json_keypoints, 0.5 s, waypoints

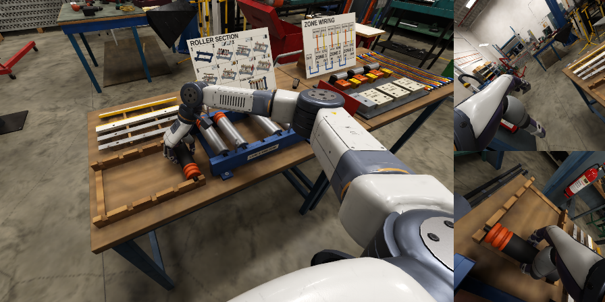R 592 -111 40, 0 -14 -99, 0 99 -14, 41, tips 15 20 124, 23 76 125, 6 76 125, -9 41 57, -21 40 52. L 443 395 373, 42 0 -91, -91 0 -42, 96, tips 15 12 123, 21 -106 124, 4 -106 125, -13 -107 122, -28 -104 102. Base. Camera 124 -37 538, 61 -31 -73, -45 -89 0
{"right": {"points": [592.4, -94.3, 159.3, 592.3, -141.7, 44.8, 592.1, -80.9, 36.1], "thumb": [14.8, 19.9, 124.3], "index": [23.4, 76.3, 125.4], "middle": [6.2, 76.3, 125.3], "ring": [-9.5, 40.9, 57.2], "little": [-21.1, 40.2, 52.3]}, "left": {"points": [392.5, 395.0, 482.2, 390.4, 395.0, 349.0, 495.7, 394.8, 397.8], "thumb": [15.0, 12.0, 123.1], "index": [21.1, -105.7, 124.2], "middle": [4.0, -106.2, 125.3], "ring": [-12.6, -106.9, 121.5], "little": [-28.2, -104.4, 102.2]}, "base": [0.0, 0.0, 0.000]}

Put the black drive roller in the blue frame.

{"right": {"points": [591.5, -93.4, 231.4, 591.8, -133.1, 115.8, 591.6, -87.1, 109.3], "thumb": [18.0, 53.7, 113.1], "index": [21.8, 57.5, 121.3], "middle": [5.6, 57.5, 119.1], "ring": [-10.5, 41.8, 56.5], "little": [-21.1, 41.2, 51.5]}, "left": {"points": [390.5, 395.5, 482.8, 388.7, 395.4, 349.6, 493.8, 395.2, 398.6]}, "base": [0.0, -0.2, 0.000]}
